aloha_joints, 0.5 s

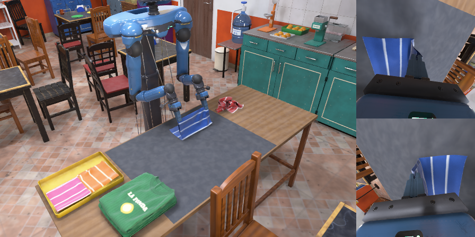R joints -20 -12 131 -10 -94 -70, 423 -135 945, 45 -2 -89, -89 5 -45, 3. L joints -20 -13 129 -8 -90 -75, 426 121 931, 46 -3 -89, 89 -5 46, 3. Torso joints 721. Base. Camera 1600 -1104 1981, -64 52 -56, 65 76 -3
[-0.351, -0.219, 2.247, -0.133, -1.569, -1.310, 0.03, -0.343, -0.213, 2.291, -0.177, -1.635, -1.227, 0.03, 0.721, 0.000, 0.000, 0.000]

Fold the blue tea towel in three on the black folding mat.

[-0.398, -0.327, 2.306, -0.165, -1.494, -1.261, 0.00, -0.413, -0.331, 2.347, -0.222, -1.555, -1.154, 0.02, 0.721, 0.000, 0.000, 0.000]
